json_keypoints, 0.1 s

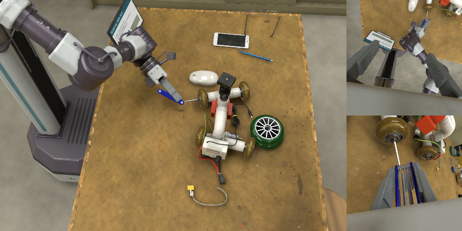R 566 -220 850, 69 -51 -52, 16 -59 79, 36. L 510 -70 1290, 0 0 -100, 0 -100 0, 104. Camera 629 -891 1896, -6 50 -86, 100 8 -2
{"right": {"points": [483.1, -159.5, 911.5, 561.7, -203.5, 827.4, 570.7, -236.7, 872.0]}, "left": {"points": [510.0, -70.3, 1410.3, 509.7, -132.1, 1290.2, 509.8, -8.1, 1290.4]}}

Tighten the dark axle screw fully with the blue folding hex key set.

{"right": {"points": [489.1, -181.5, 929.0, 565.6, -218.2, 843.6, 569.8, -233.3, 856.1]}, "left": {"points": [510.0, -70.5, 1410.2, 509.9, -132.4, 1290.1, 509.9, -8.4, 1290.3]}}
